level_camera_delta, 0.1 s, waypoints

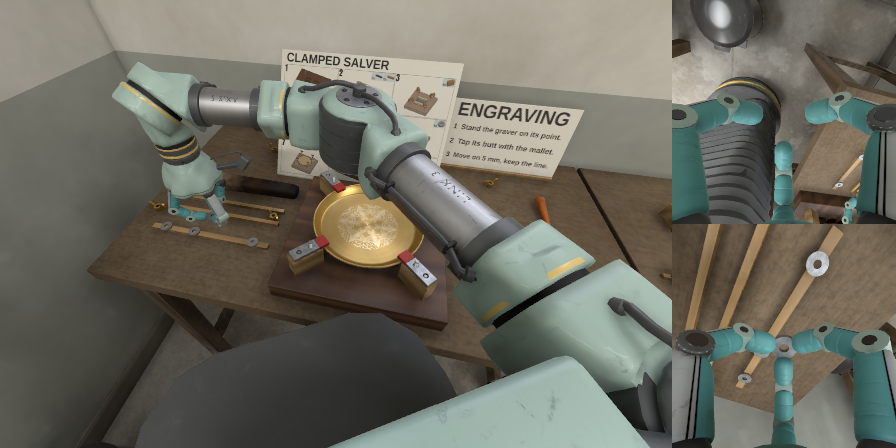R -248 414 378, 0 100 0, -21 0 -98, 18, tips 0 -17 132, 15 8 133, -14 8 132. L -534 337 172, 1 100 0, -53 0 85, 42, tips 0 29 133, 25 -15 132, -25 -14 133. Base. Head -17 49. Camera 1289, 0 75 66, 100 0 0

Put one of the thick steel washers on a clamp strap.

R537493515500501500486t500503499i493497495m507498496 L500500500500500500501t500500500i500500500m500500500 B500500500 E501500
